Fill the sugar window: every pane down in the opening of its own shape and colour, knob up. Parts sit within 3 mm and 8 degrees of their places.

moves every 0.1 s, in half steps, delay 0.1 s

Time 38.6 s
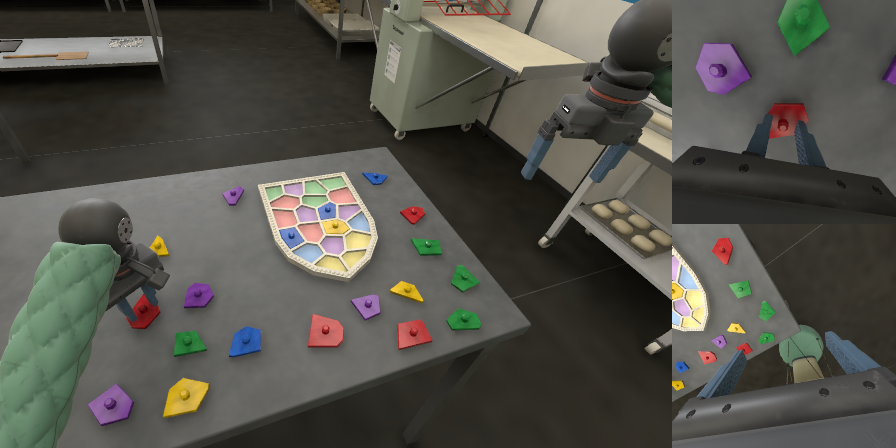C544 R599582369501600501600499503110e712581356 L418653341500600500442500418032e425637221

L501502499
hold
L503498497500500500496
hold
L503496497500500500496
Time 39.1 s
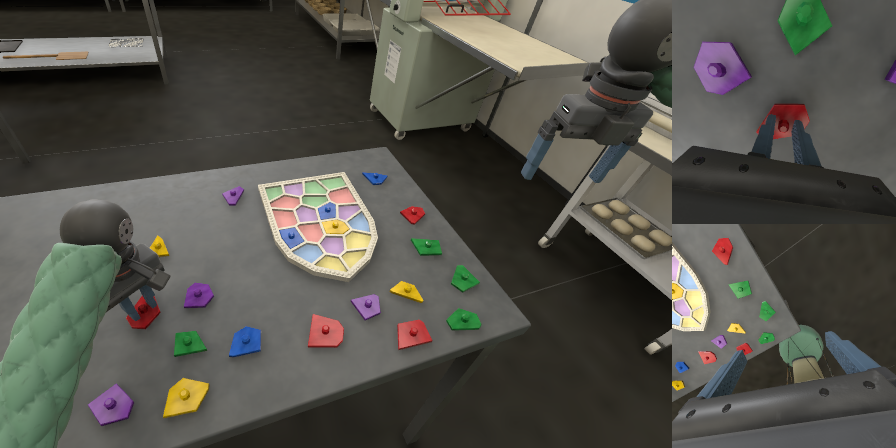C544 R599582369501600501600499503110e712581356 L418654342500600500442500418024e425637221

hold
L501496499500500500496
hold
L503496497500500500496
hold
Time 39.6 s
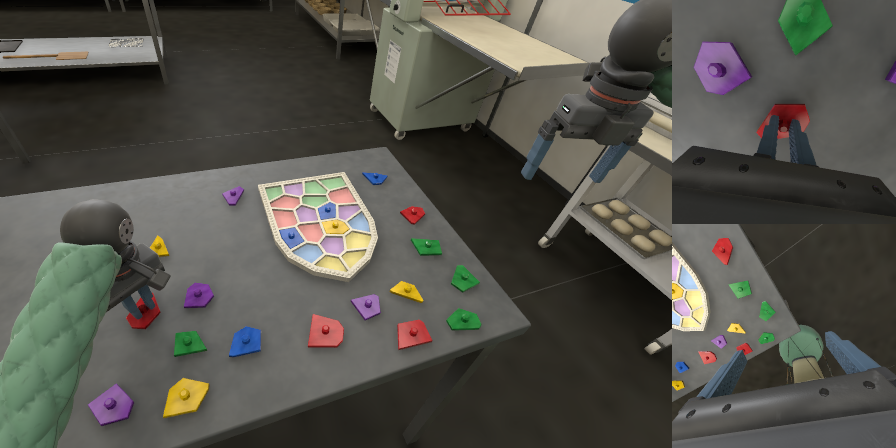C544 R599582369501600501600499503110e712581356 L418654342500600500442500418013e425637221

L503496497500500500496
hold
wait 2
L503476500
L507458505500496500500
L520448522501486501500
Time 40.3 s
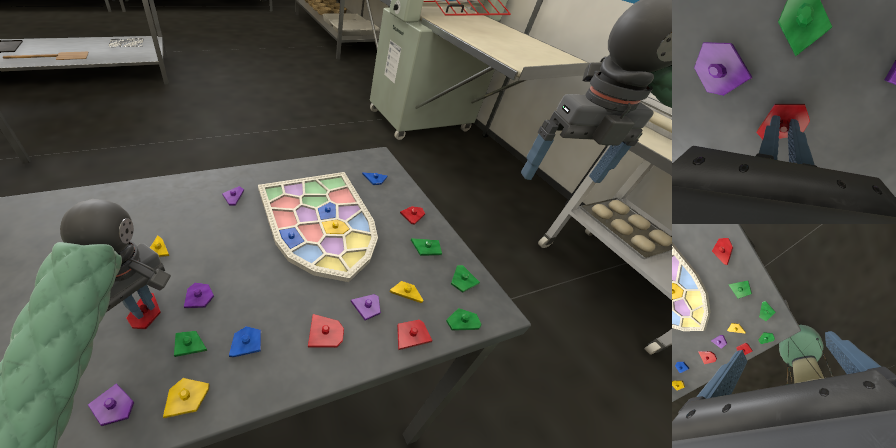C544 R599582369501600501600499503110e712581356 L418651342500600500442500418013e425634222

L533452543500474500500
L539456556500466500500
L542468559500464500500
L545476559503462500500
L546480558503464500500e507374553
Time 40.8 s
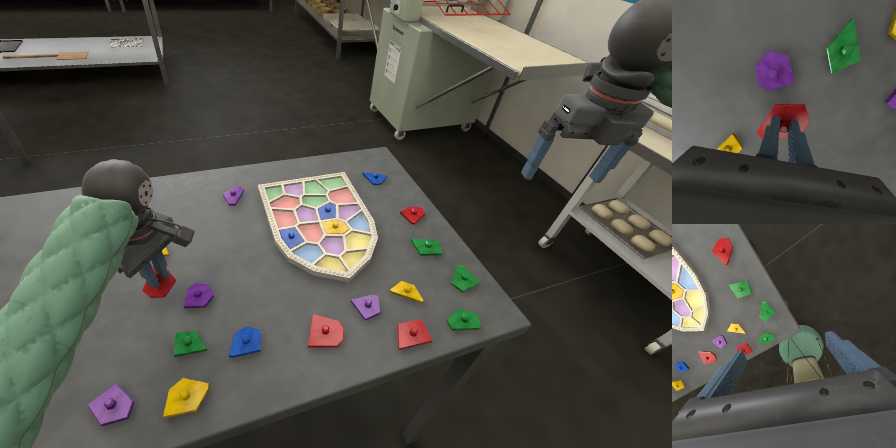C544 R599582369501600501600499503110e712581356 L427642355500600499465499406013e423608231

L545482556501464499500
L545484556501464499500
L547484555501464499500
L547488555501464499500
L545490556501464501500
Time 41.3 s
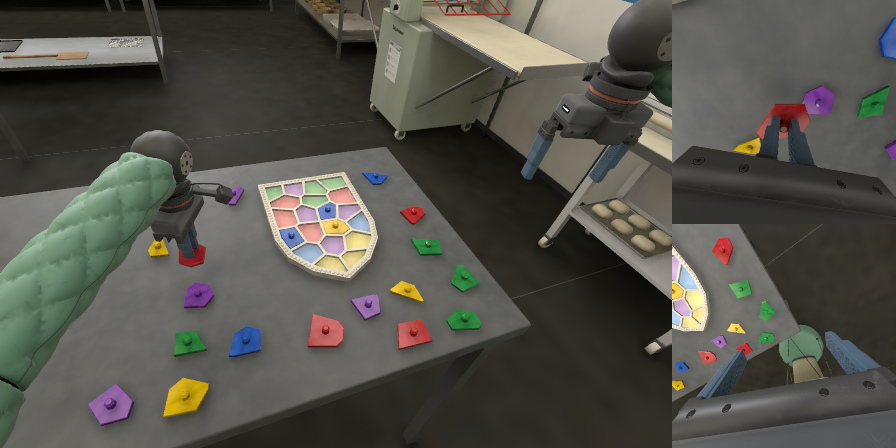C544 R599582369501600501600499503110e712581356 L438639370500600499498499400013e427582245

L545490556501462501500
L545490556501462499500
L546490558501464499500
L546490561500464500500e538454584
L546490561501464501500e541460584
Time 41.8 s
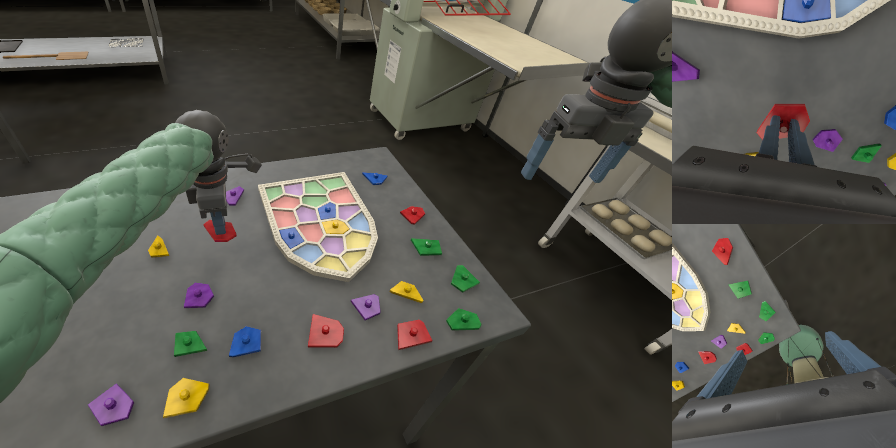C544 R599582369501600501600499503110e712581356 L449637386500600500531500405013e435567262

L546496558503464500500
L548498556501462499500
L548496556500462500500
L546496558500464500500
L546500558501464501500
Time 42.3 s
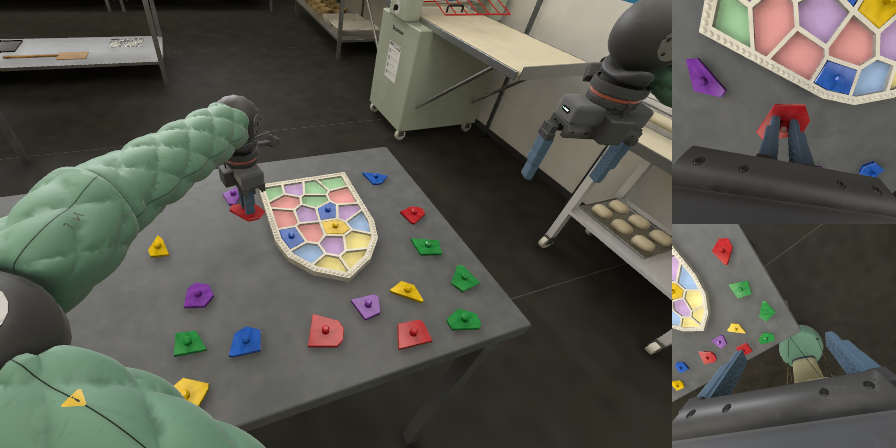C544 R599582369501600501600499503110e712581356 L461637402500600500561500420013e446558279

L544504555503464500500
L544506555501464499500
L545508556500464500500
L542512556501466501500
L540520550501468501500
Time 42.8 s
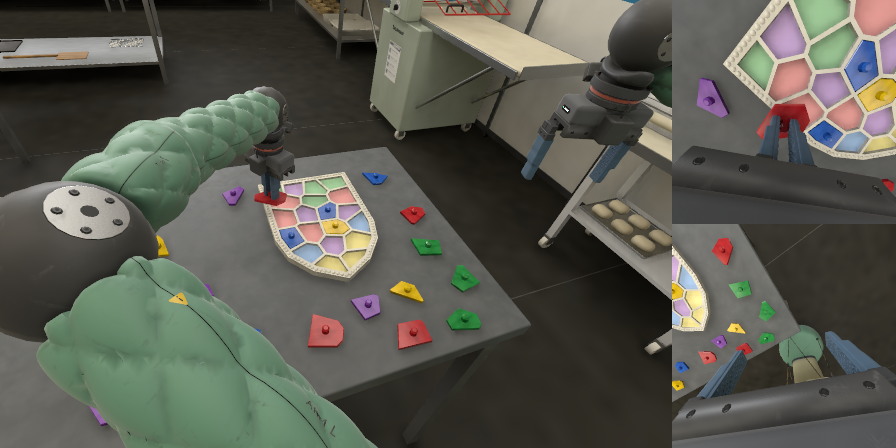C544 R599582369501600501600499503110e711581356 L472640417500600500583500444013e457554295

L529526536501476499500
L516528521501486499500
L507528507
L503522500
L503512497
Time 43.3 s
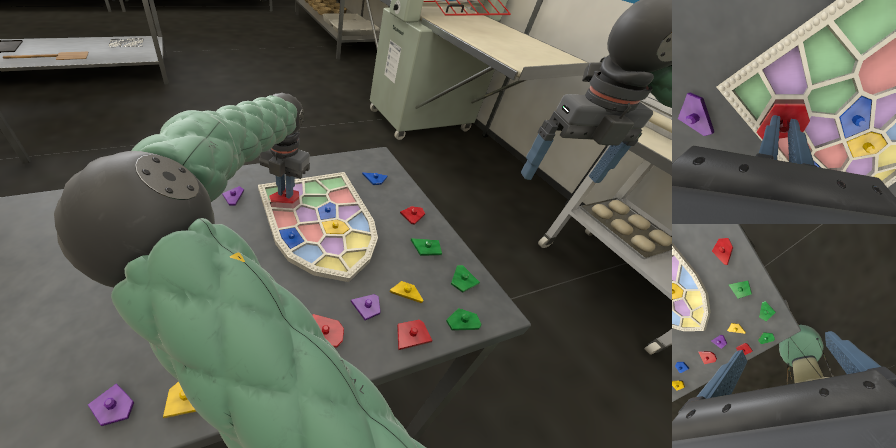C544 R599582369501600501600499503110e711581356 L477648425501600500590500457013e461556302

hold
hold
hold
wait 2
L500494497
L500494497
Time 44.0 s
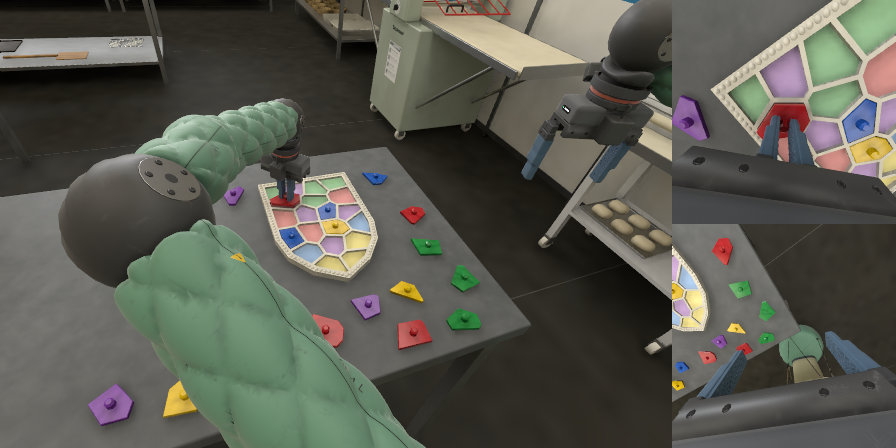C544 R599582369501600501600499503110e711581356 L477649425500600500590500457013e461556302

hold
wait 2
L503498497
L503500497
L503500497
L502500496
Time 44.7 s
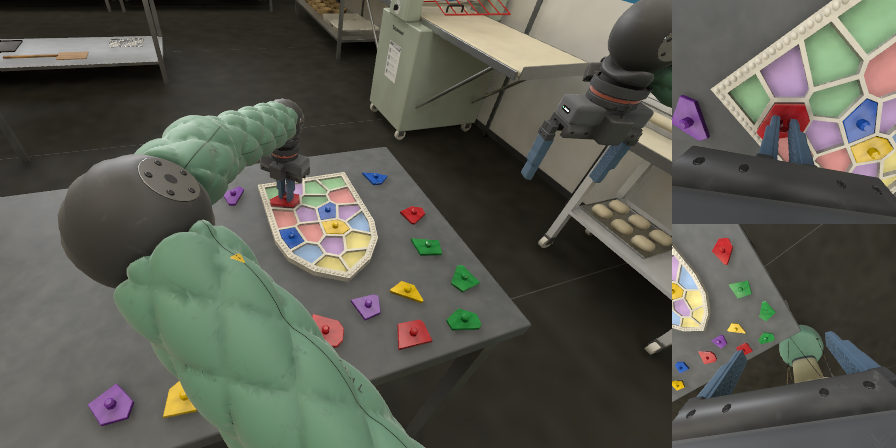C544 R599582369501600501600499503110e711581356 L477650425500600500590500457013e461556303

L502500496
L500500497
L501500499
L501502499
L501502499
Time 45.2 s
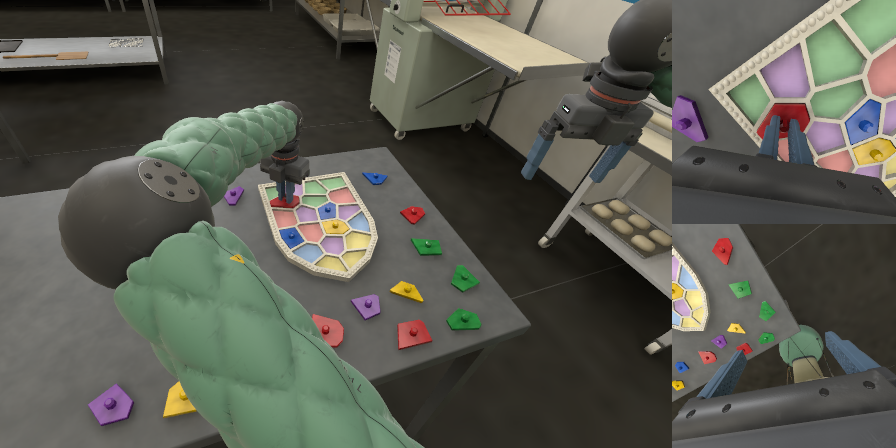C544 R599582369501600501600499503110e711581356 L477651424500600500590500457013e461557303

L502500496
L502500496
hold
hold
L503496497
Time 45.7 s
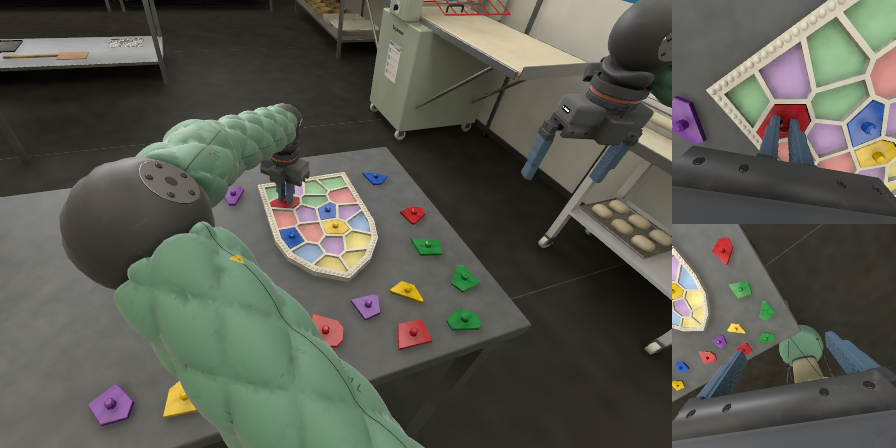C544 R599582369501600501600499503110e711581356 L477652424500600500590500457013e461557303

hold
hold
hold
hold
hold
L501496499500500500519
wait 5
L500476497
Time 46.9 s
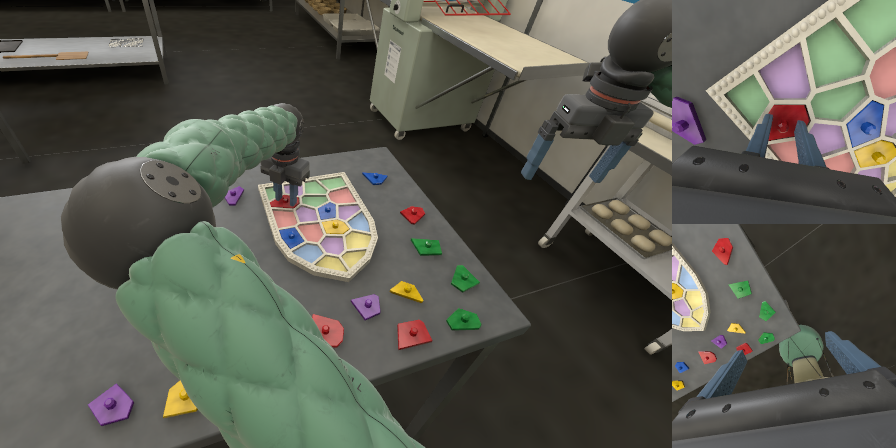C544 R599582369501600501600499503110e711581356 L477652424500600500590500457032e461557303

L495456497
L473438503500504500500
L447434507500510500500
L421450511500514500500
L407470513500516500500
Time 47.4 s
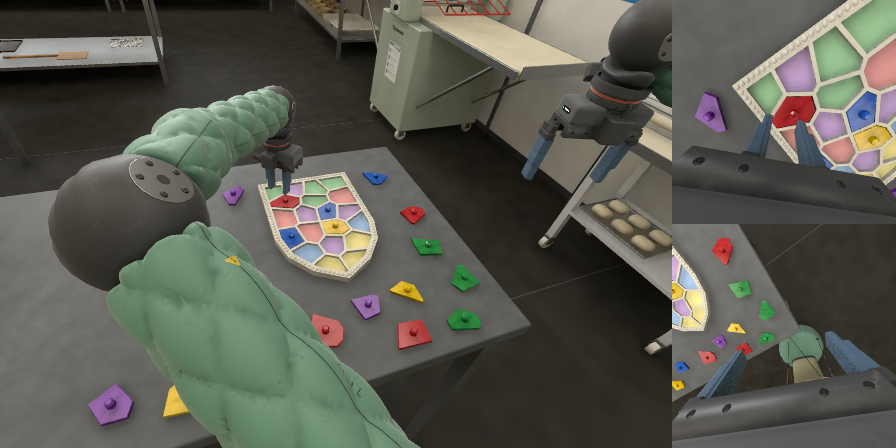C544 R599582369501600501600499503110e711581356 L469640426501600500588500453032e460556301

L397492514500518503500
L403510514500518503500
L416532511501516501500
L437542508501512501500
L463546504
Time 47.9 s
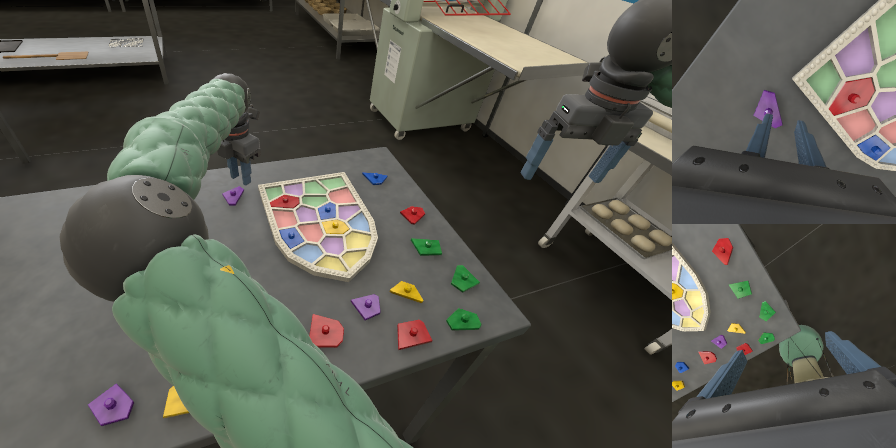C544 R599582369501600501600499503110e711581356 L445643430501600500580500440032e458565304

L487538501
L499532499500500500500
L503524497
L503510497
hold
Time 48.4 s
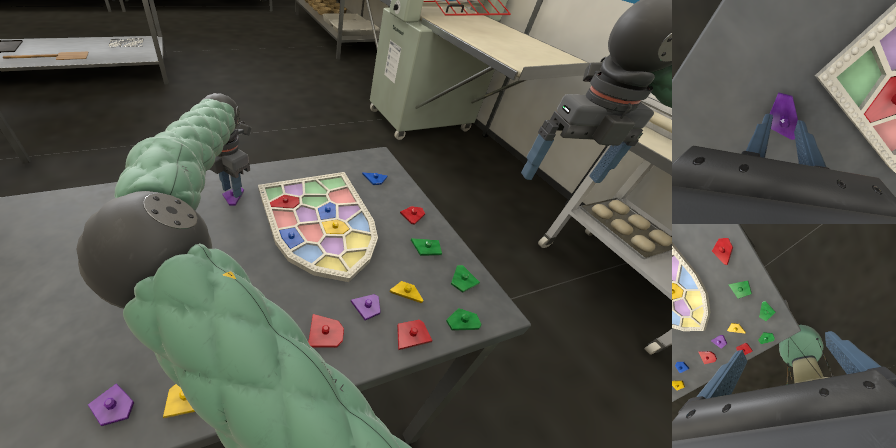C544 R599582369501600501600499503110e712581356 L441653431501600500579499439032e457569306

L502496496
hold
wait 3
L504494499
hold
hold
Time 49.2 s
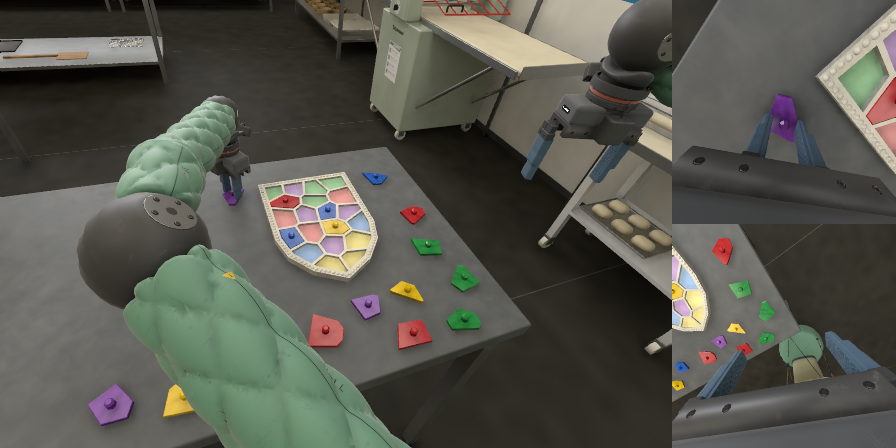C544 R599582369501600501600499503110e711581356 L442653431500600500579500439032e458569306

L502496496
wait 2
L503498497
L503498497501500501496
hold
L501496499500500500500
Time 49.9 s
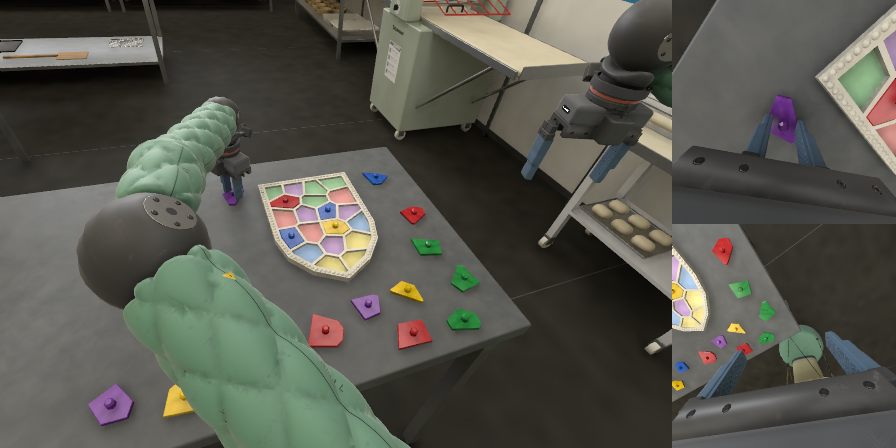C544 R599582369501600501600499503110e711581356 L442654431500600501579500439028e457569306

L501496499500500500496
hold
L502494496500500500496
hold
L502494496500500500496
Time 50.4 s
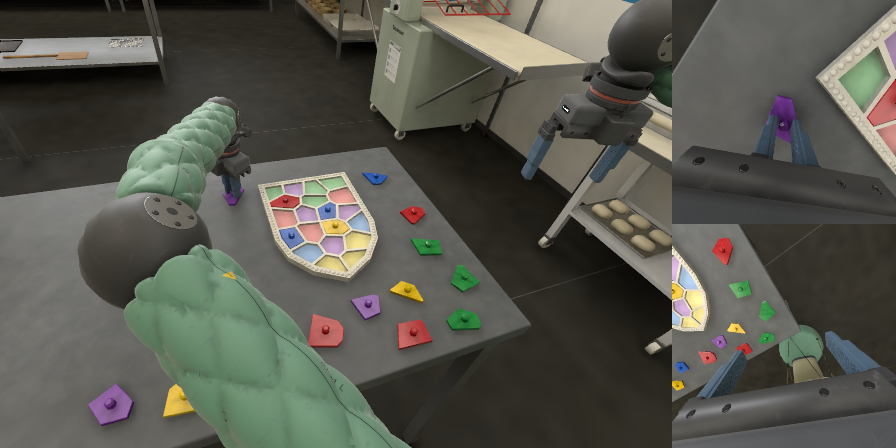C544 R599582369501600501600499503110e711581356 L442654431500600500579500439020e457569306

hold
L503496497500500500496
hold
L503496497500500500496
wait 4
L503478497
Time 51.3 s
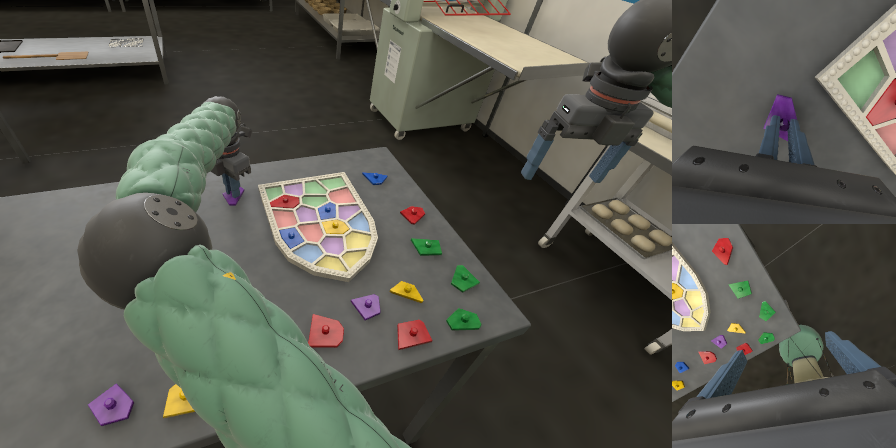C544 R599582369501600501600499503110e711581356 L442654431501600500579500439013e457570306

L509460495501502501500
L532444490501506501500
L557440486500512500500
L579448483500516500500
L590460484500518500500
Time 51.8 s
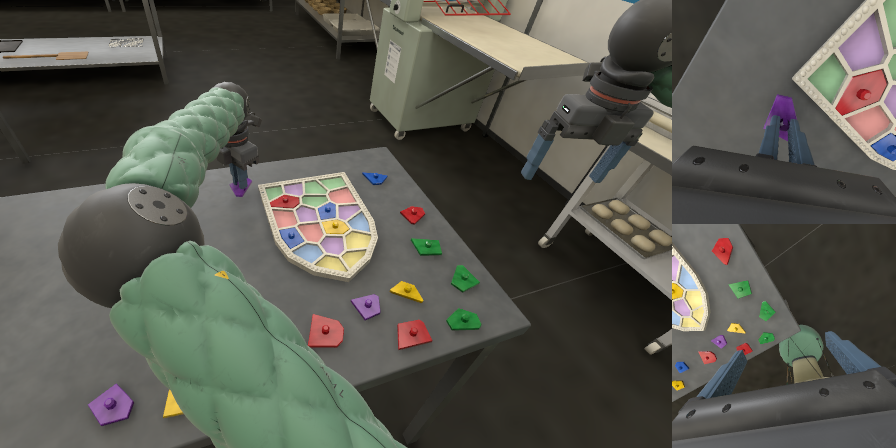C544 R599582369501600501600499503110e712581356 L452642429500600501574500433013e457563302

L597470483500520500500e522478513
L599476484499522499500e523480517
L601478484499522499500
L599480484500520500500
L600488480500520500500
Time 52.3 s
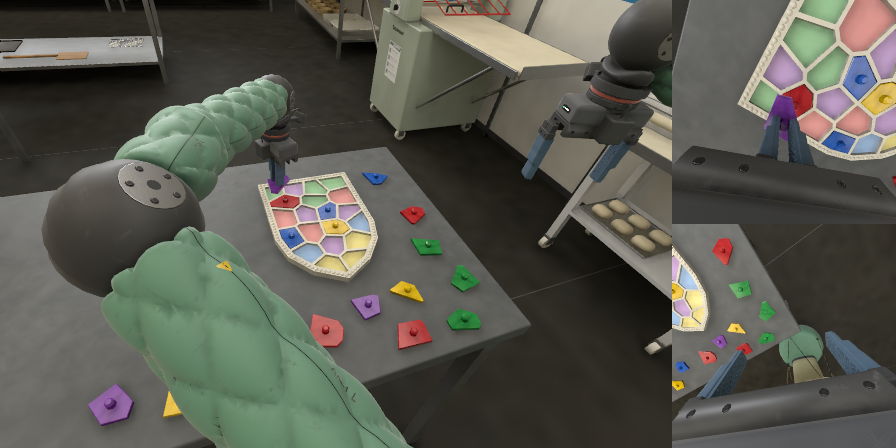C544 R599582369501600501600499503110e711581356 L477637425500600501560500420013e460555300

L600492480500520500500
L600496480499522499500
L600500480499522499500
L597510483500520500500
L594516485500520500500
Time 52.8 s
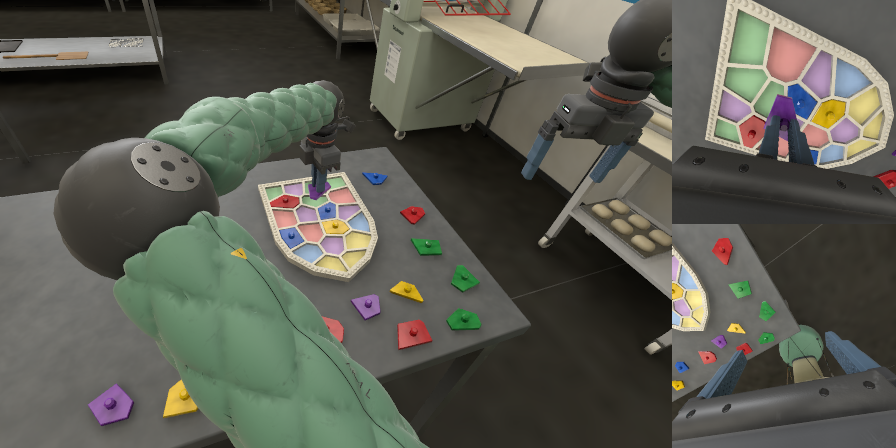C544 R599582369501600501600499503110e711581356 L503638421500600500545500410013e464551302

L583520488500518500500
L566524489500514500500
L544528493500510500500
L526530496
L510528496
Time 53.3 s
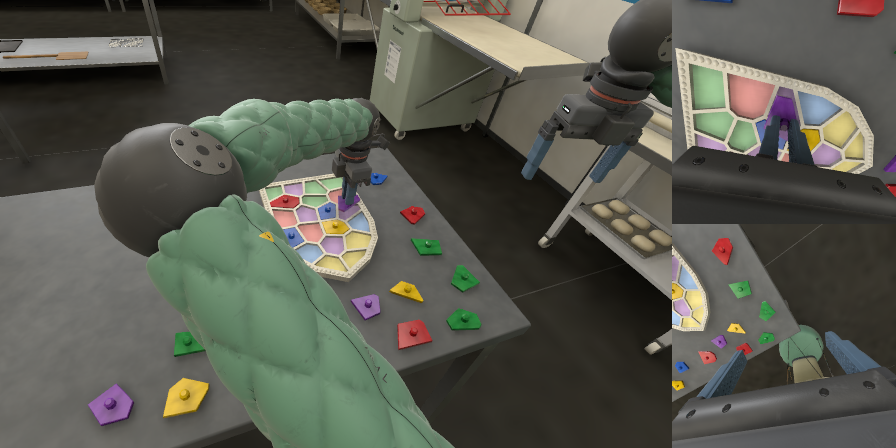C544 R599582369501600501600499503110e711581356 L517645419500600500534500406013e468551307

L503522497
L501510499
hold
L503496497
hold
hold
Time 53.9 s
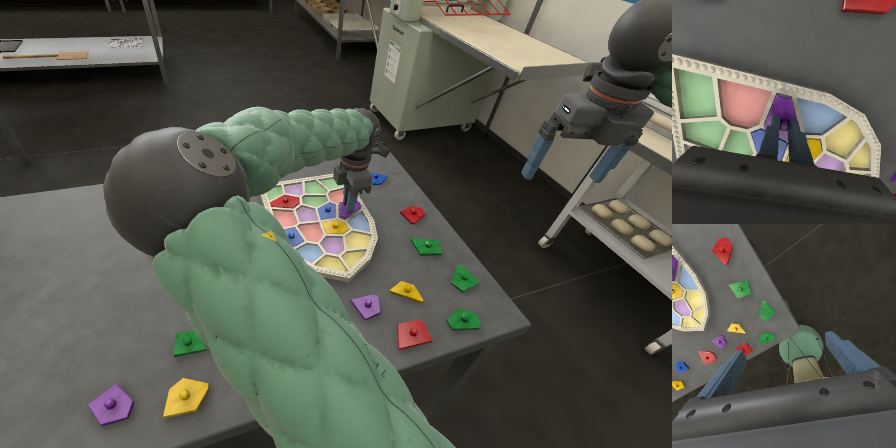C544 R599582369501600501600499503110e711581356 L518649419500600500534500406013e468553308

L500498497
L500500497
L501502499
L503502497
L503502497
L503502497
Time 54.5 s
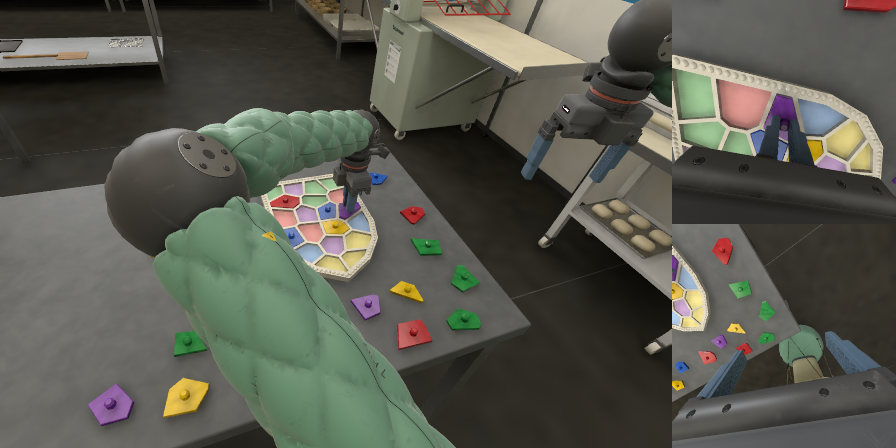C544 R599582369501600501600499503110e711581356 L518650419500600500534500406013e468553308

L501500499
L500500497
L500500497
hold
L503498497
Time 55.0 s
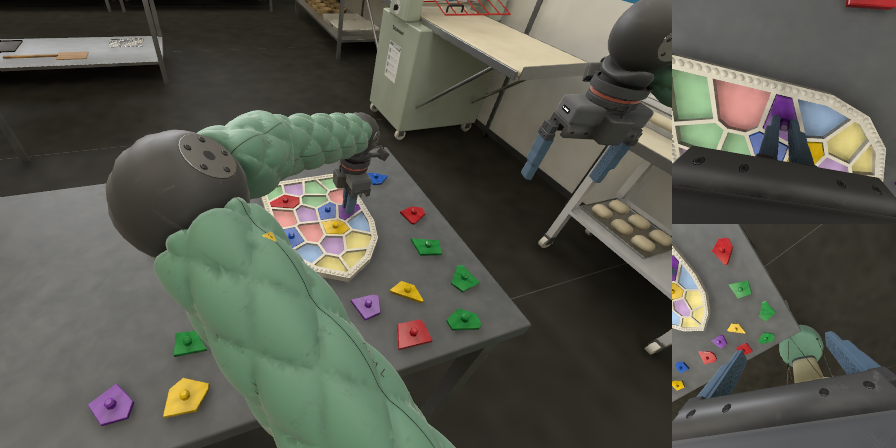C544 R599582369501600501600499503110e711581356 L518651419500600500534500406013e468554309

L503498500
hold
L501498499
L502498496500500500500
hold
L501500499500500500519
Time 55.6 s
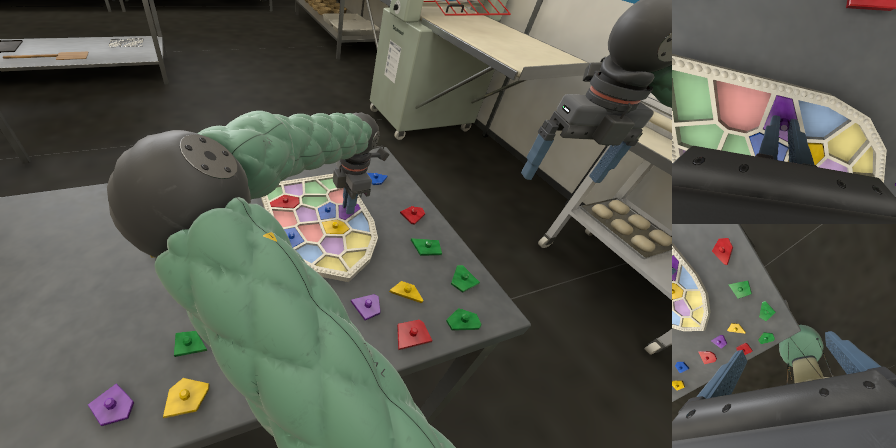C544 R599582369501600501600499503110e711581356 L518652419500600500534500406013e468554309

hold
hold
L502496496
hold
hold
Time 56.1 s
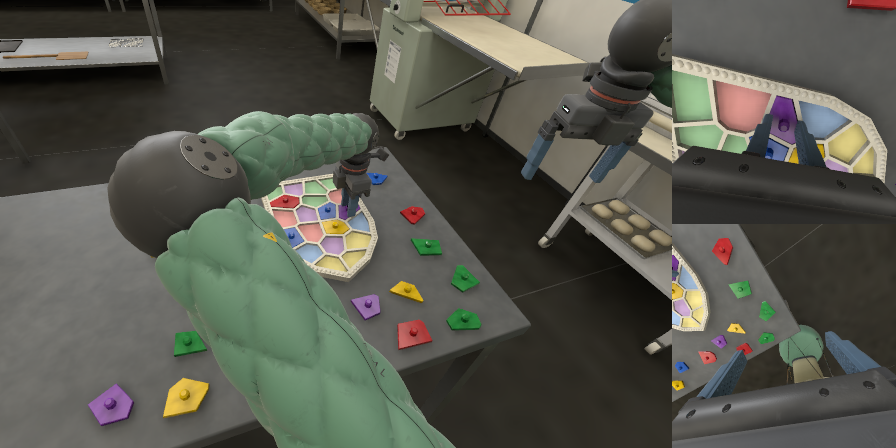C544 R599582369501600501600499503110e711581356 L518652419500600500534500406032e468554309

hold
L502478496
L496458490500496500500
L485448468500484500500
L472452445500474500500
L466462432500468500500
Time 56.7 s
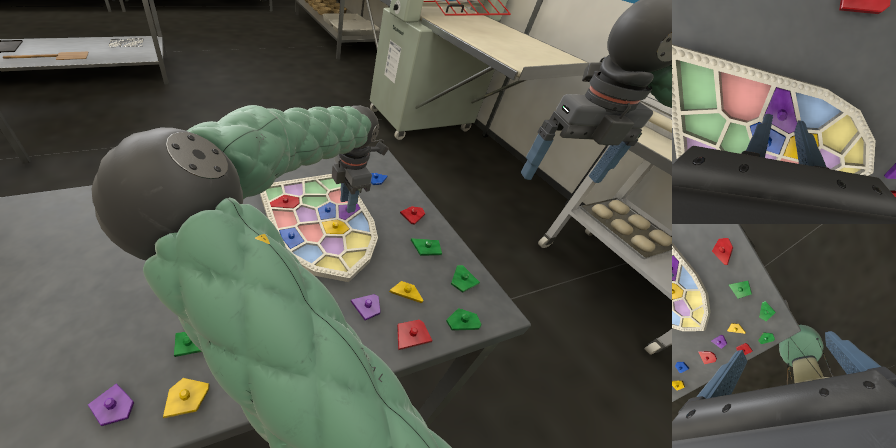C544 R599582369501600501600499503110e711581356 L515645415500600500541500409032e464550301

L463472429500464500500
L463482426500462500500
L463484426499462501500
L462486424499462501500
L460488423499464501500
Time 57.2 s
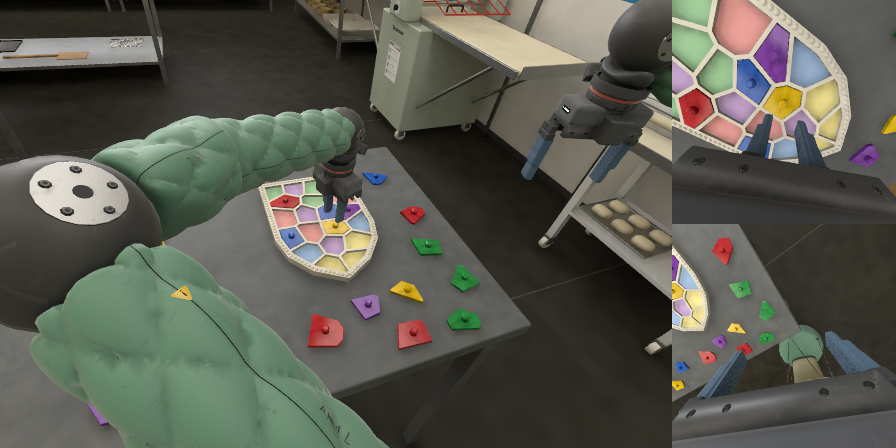C544 R599582369501600501600499503110e711581356 L505639397500600500568500427032e453547283

L463490423500464500500
L464490424500464500500
L463492426500464500500
L460494426497462500500
L460498428497462500500
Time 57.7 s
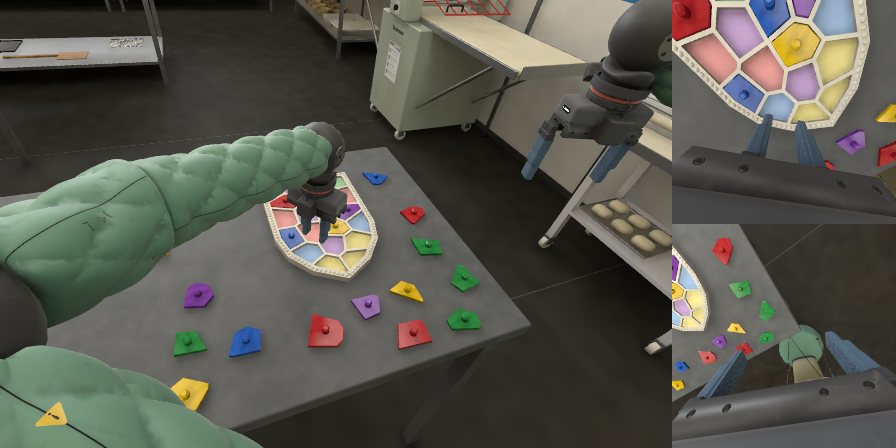C544 R599582369501600501600499503110e711581356 L495638377500600501588500453032e442551262

L460500428499462501500
L463500426500464500500
L465498424500464500500
L466500426499464501500
L466502429499466501500
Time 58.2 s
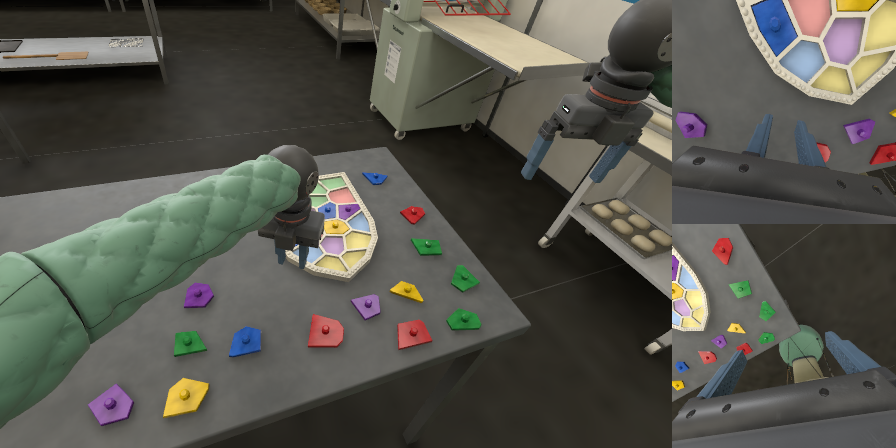C544 R599582369501600501600499503110e711581356 L485639358501600501599500485032e432564242

L472502442499472501500e471570453
L478502455499478501500e475572469
L482502462499482501500
L482502462499484501500
L485502462499486501500e493534474
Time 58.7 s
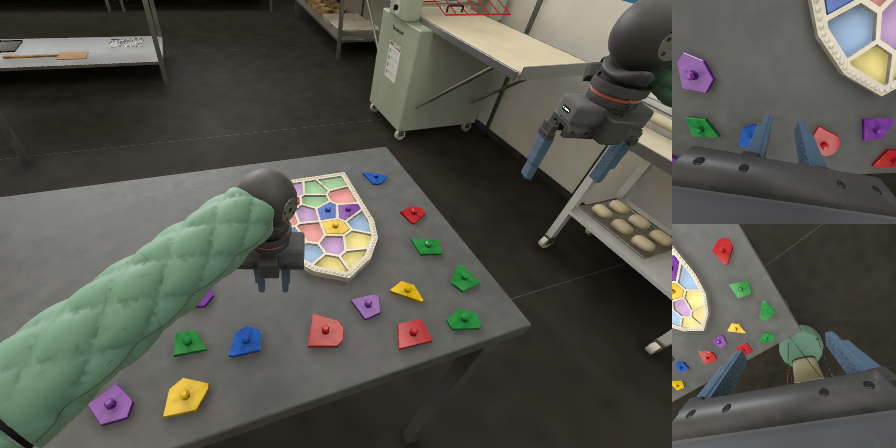C544 R599582369501600501600499503110e712581356 L478640346500600501600500507032e425585230

L485502465500486500500e500504473
L488502468500486500500e504476475
L488502468500486500500e507464475
L488504468499486501500
L483508467500484500500
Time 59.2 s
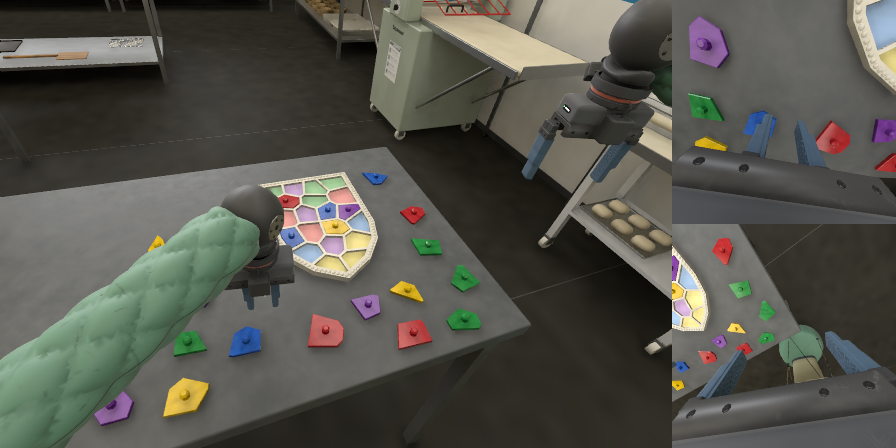C544 R599582369501600501600499503110e712581356 L474642338500600501598500520032e427577220

L477518456500478500500
L472526447500476500500
L481532458500482500500
L490534477500490500500
L496530493
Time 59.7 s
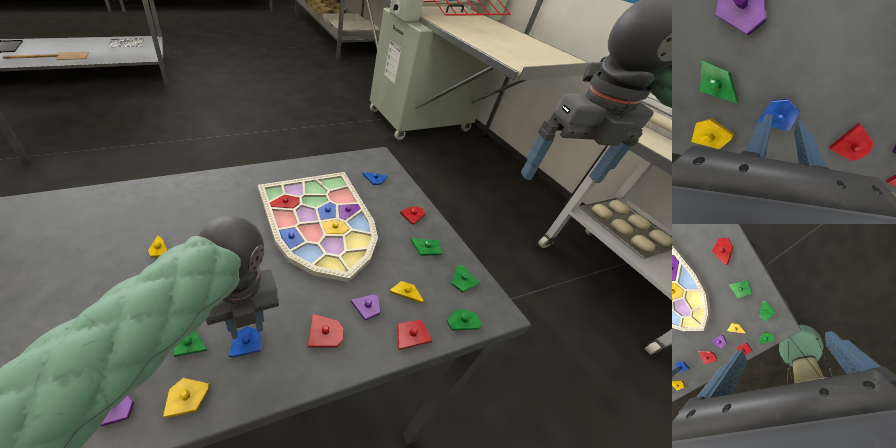C544 R599581368501600501600499502110e712581356 L469649328500600501593500536032e431566210

L500524497500498500500
L501512499
hold
hold
hold
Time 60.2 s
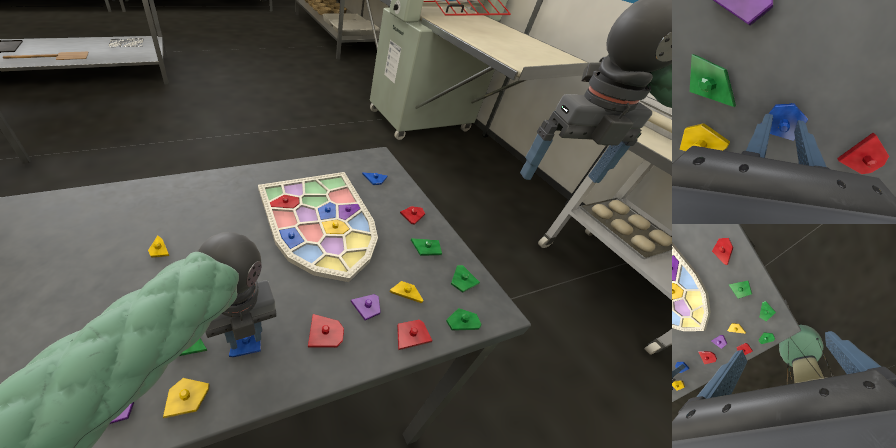C544 R599582369501600501600499503110e712581356 L468653328500600500593500538032e431566211

L503496497500500500496
hold
hold
L500496497501500501496
hold
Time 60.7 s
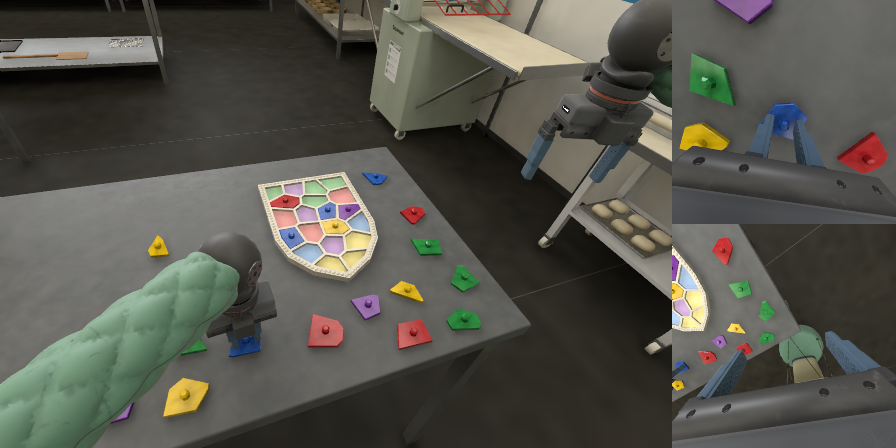C544 R599582369501600501600499503110e712581356 L468653328500600500593500538024e431566211

L503496497500500500496
hold
L501496499500500500496
hold
L501496499500500500496
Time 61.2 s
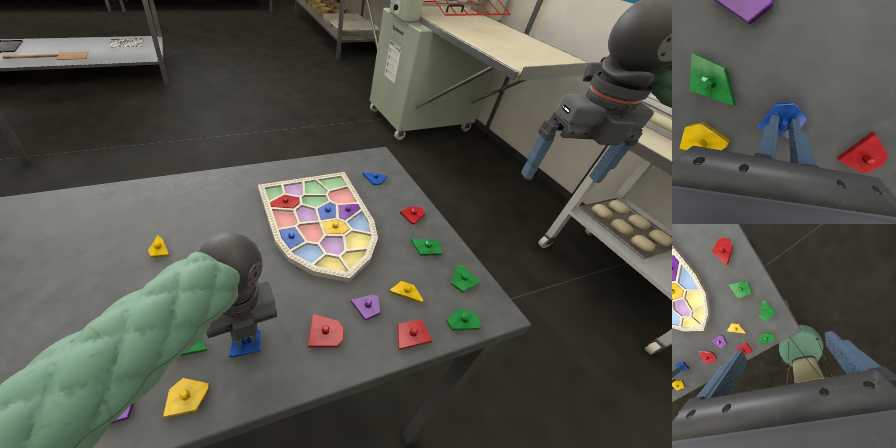C544 R599582369501600501600499503110e712581356 L468653328500600500593500538016e431566211

hold
L503496497500500500496
hold
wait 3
L501486499
L500474500
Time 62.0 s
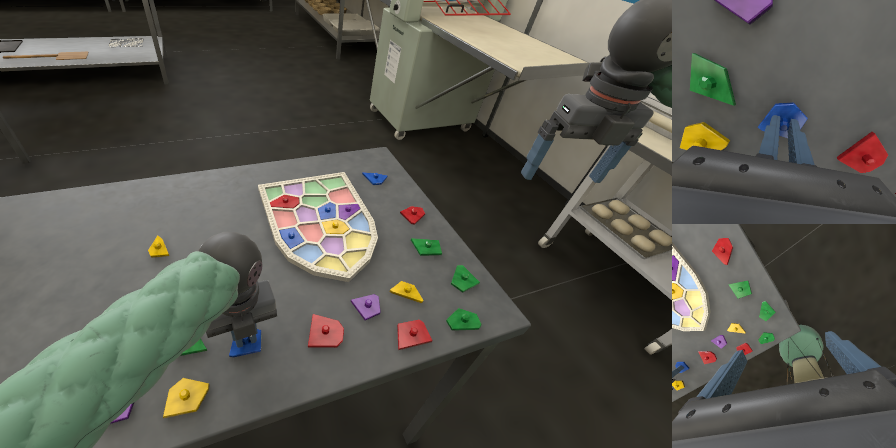C544 R599582369501600501600499503110e712581356 L468653328500600500593500538013e431566211

L499466499
L500468497
L503476497
hold
hold
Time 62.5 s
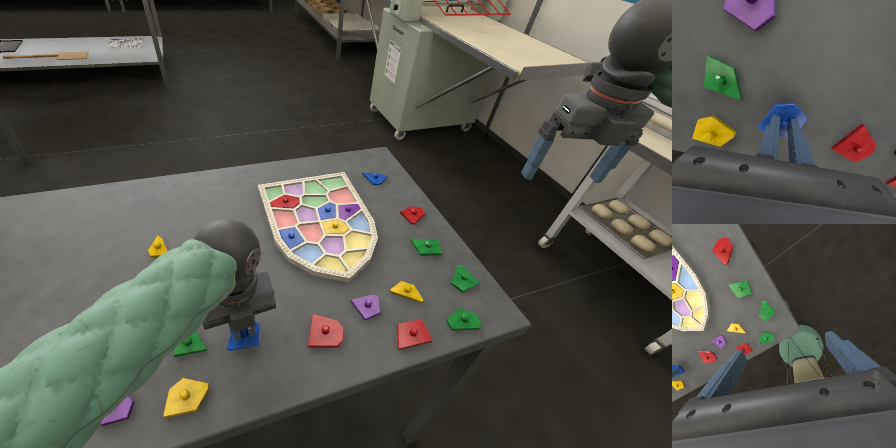C544 R599582369501600501600499503110e712581356 L468647328500600500593500538013e432565209

L500498497
hold
Le505488514
Le513462518
Le519448521
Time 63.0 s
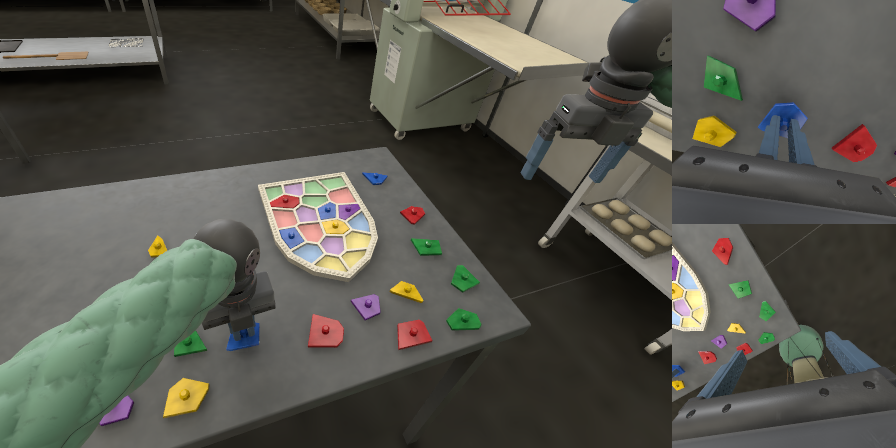C544 R599582369501600501600499503110e711582356 L468647328500600500593500538013e434560210

Le520446522
Le523446525
Le524446527
Le521456527
hold
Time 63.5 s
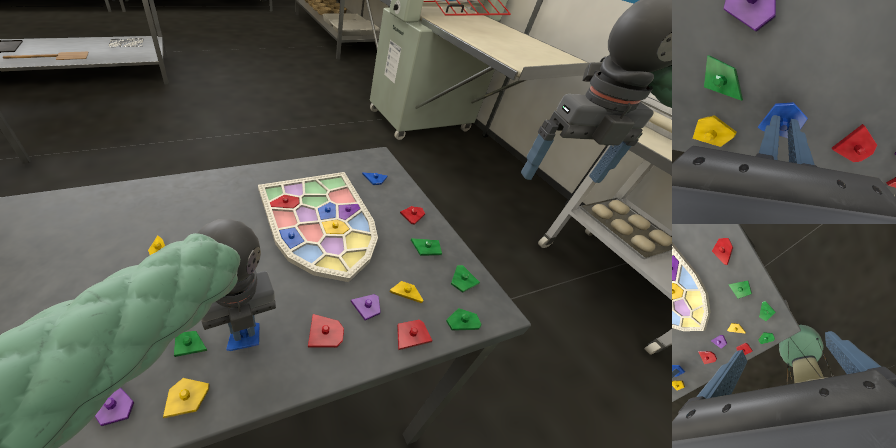C544 R599582369501600501600499503110e711581356 L468647328500600500593500538013e441544213

hold
hold
L504482504500504500500
L509466513501508501500
L519458534501516501500
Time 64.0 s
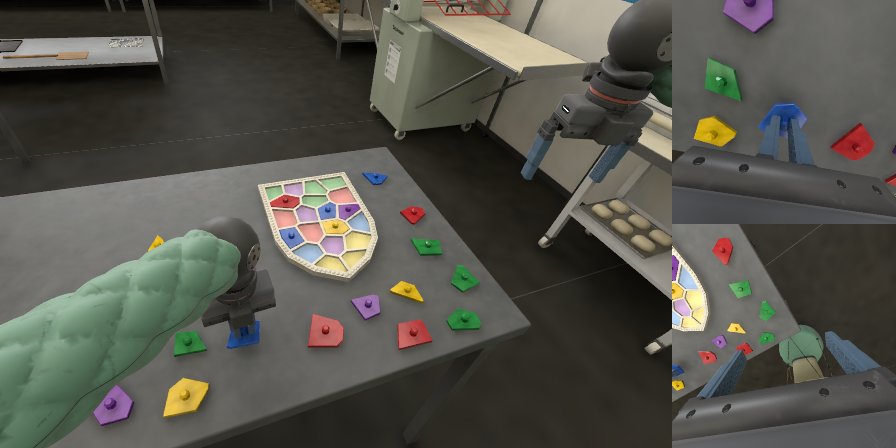C544 R599582369501600501600499503110e711581356 L469644329500600501594500535013e441543214

L530460551500524500500e484522560
L535470566500530500500e482526578
L537478571500532500500e485526588
L537484571500534500500e491520592
L539486570501534499500e501510594
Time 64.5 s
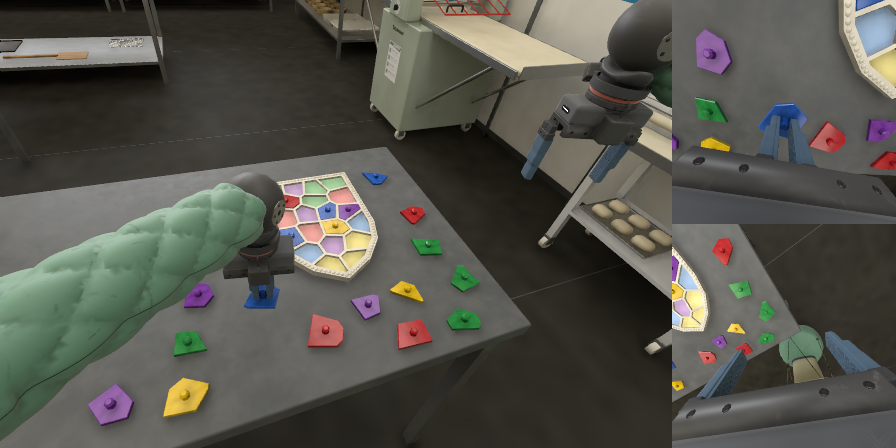C544 R599582369501600501600499503110e711581356 L477638346500600500599500510013e438547230

L539490570501534499500
L540496572503534500500
L537500574501532501500
L538502576500532500500
L538506573501532499500
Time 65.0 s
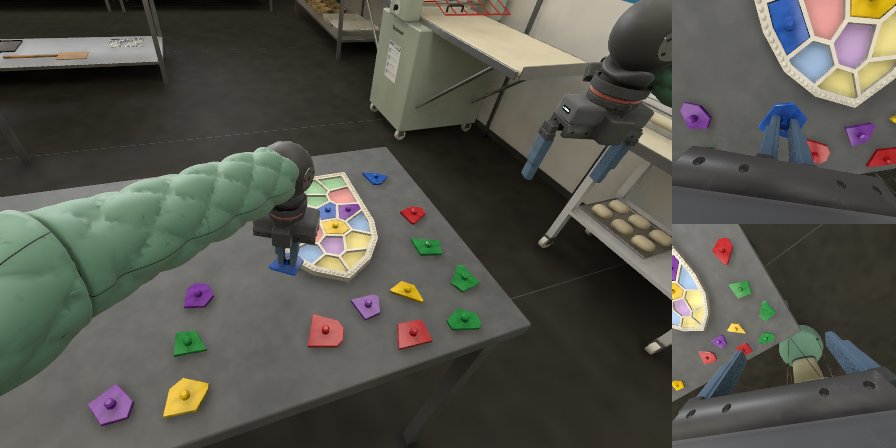C544 R599582369501600501600499503110e711581356 L486637366500600499598500480013e443544252

L537512569503532500500
L535518560503530500500
L528522550501526499500
L519528534501516499500
L510530518501508501500
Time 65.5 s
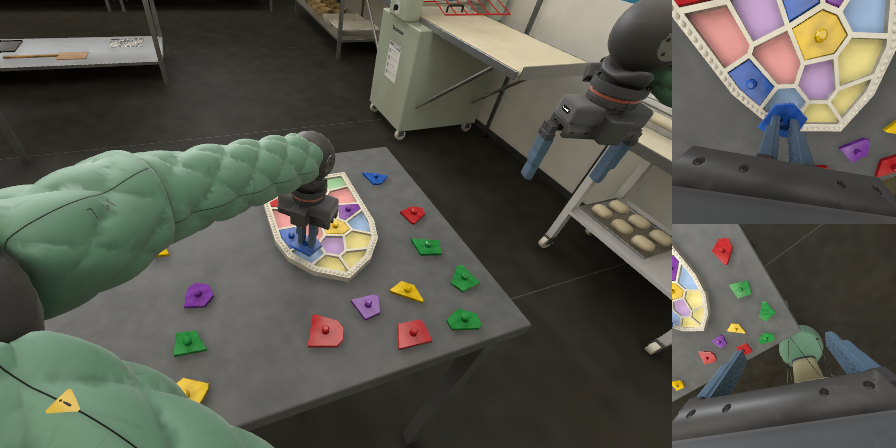C544 R599582369501600501600499503110e711581356 L494644381500600500591500458013e449544270

L505526506501504501500
L503520500
L502510496
hold
L501496499
